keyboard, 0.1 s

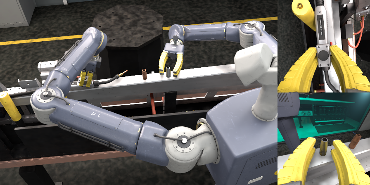R 83 908 936, -29 22 -93, -95 3 30, 44. L -300 905 902, -35 94 -3, -6 1 100, 31. Camera 2008, -4 74 67, 100 6 0

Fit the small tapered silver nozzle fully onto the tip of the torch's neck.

R> x39 L> x28
